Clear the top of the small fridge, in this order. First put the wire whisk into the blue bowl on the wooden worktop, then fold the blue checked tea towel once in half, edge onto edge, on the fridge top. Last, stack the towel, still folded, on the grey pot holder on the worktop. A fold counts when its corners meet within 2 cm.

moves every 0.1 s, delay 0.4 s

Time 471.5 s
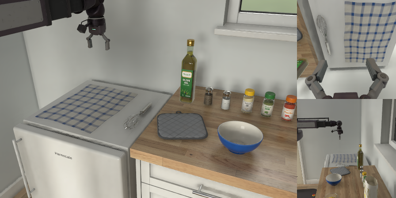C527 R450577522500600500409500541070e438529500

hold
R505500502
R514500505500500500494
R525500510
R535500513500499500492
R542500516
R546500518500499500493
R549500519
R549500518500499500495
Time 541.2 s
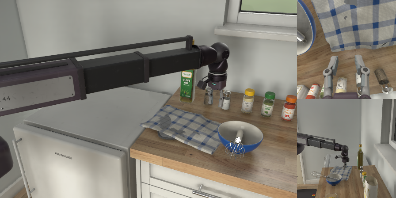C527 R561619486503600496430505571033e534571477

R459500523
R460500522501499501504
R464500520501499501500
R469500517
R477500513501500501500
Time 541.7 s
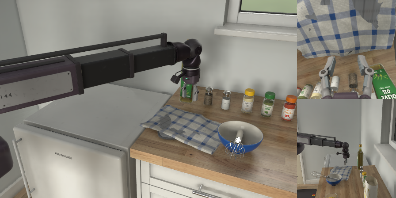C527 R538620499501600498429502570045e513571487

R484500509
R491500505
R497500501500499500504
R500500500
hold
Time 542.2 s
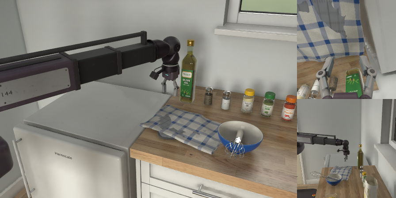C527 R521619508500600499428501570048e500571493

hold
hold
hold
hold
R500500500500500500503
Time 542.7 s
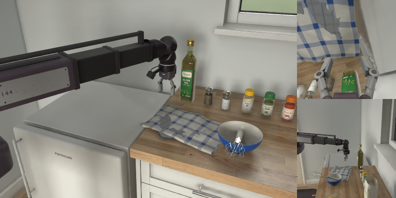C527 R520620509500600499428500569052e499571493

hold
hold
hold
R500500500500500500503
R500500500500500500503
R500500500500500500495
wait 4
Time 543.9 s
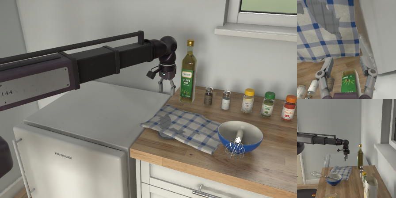C527 R520620509500600499428500569050e499571493

done
